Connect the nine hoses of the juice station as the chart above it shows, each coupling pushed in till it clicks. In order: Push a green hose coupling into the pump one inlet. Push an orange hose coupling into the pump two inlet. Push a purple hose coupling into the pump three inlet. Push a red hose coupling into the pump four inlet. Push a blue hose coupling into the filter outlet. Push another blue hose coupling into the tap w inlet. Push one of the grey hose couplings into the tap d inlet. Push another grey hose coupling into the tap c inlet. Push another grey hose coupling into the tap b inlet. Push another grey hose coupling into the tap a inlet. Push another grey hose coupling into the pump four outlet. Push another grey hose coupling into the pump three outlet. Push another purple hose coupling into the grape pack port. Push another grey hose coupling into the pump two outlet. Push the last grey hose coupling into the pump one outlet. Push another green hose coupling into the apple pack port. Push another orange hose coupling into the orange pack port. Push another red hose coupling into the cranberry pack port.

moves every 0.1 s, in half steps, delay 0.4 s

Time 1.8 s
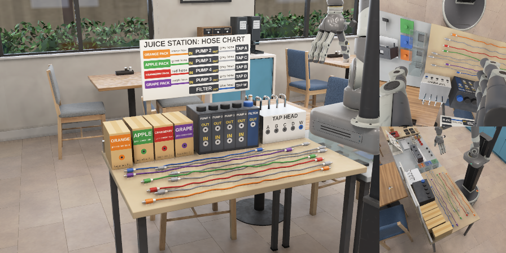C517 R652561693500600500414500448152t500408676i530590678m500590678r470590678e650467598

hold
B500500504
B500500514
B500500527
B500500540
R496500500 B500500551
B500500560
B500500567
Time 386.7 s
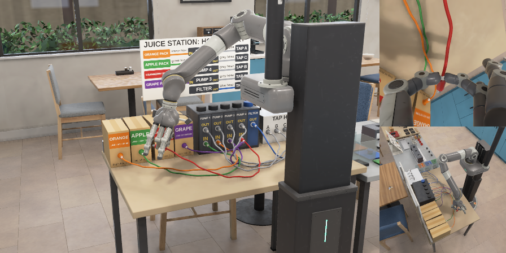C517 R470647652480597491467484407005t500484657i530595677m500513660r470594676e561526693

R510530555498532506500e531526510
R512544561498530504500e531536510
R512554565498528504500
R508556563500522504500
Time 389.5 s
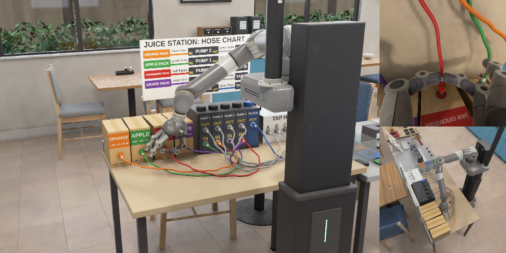C517 R473668693471596503413474458002t500485658i530594676m500510660r470593676e575548697

R492492505506496504500t500513492i500501499m500479486
R492492505506496502500t500515491m500477484
R494494504t500517490m500475482
Rt500518489m500474481
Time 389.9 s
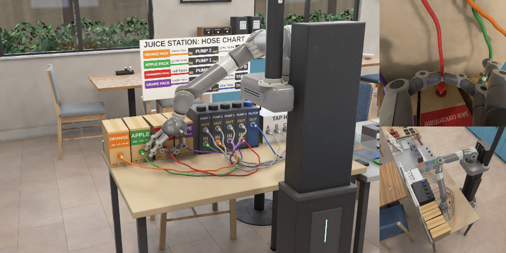C517 R472668694469595504414474456002t500485658i530594677m500510660r470594676e575547697

Rt500517490m500475483
Rt500515491i500501500m500478485r500502499
Rt500513492i500503499m500482488r500504498
R493494508t500511494i500506497m500485491r500506497
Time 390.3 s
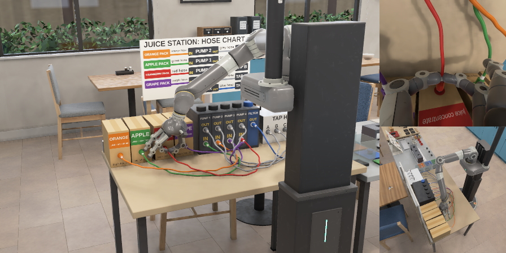C517 R472667694468595506415474454001t500485658i530595676m500509660r470594676e575546697

R493492510t500509496i500508496m500488494r500508496
R491492513t500506497i500509495m500492496r500509495
R489494515t500505498i500510494m500495497r500510494
R489494517i500510494r500510494
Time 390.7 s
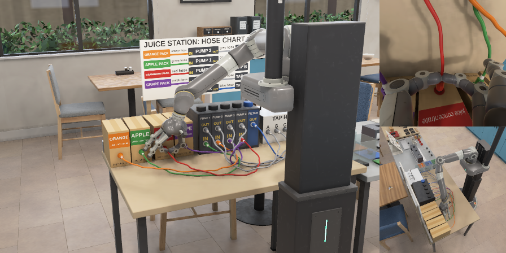C517 R472667694468594506415474454000t500485658i530597675m500509660r470597675e575546697

R488494521i500508495r500509495e502504500
Ri500506496r500506496
Rr500503498
hold
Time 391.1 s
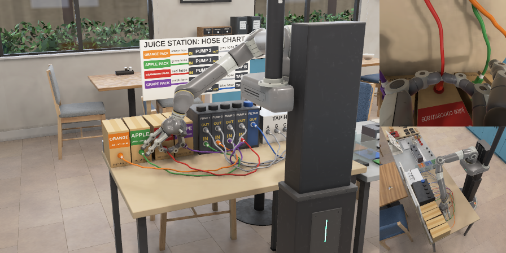C517 R471667695468595506415474454001t500484659i530608669m500509661r470608669e574546697

hold
R495496508
R498496502i500501499r500501499
R498496500t500502498i500503497m500499498r500503498
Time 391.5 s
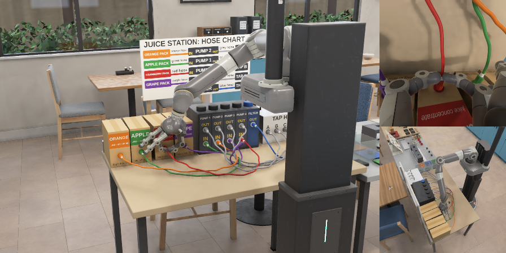C517 R471666696468595506415474454001t500484659i530615664m500509661r470616664e575547697

Rt500495500i500506495m500508499r500506495
R496496500t500491499i500508494m500513499r500507494
Rt500490499m500513500
Rt500491499
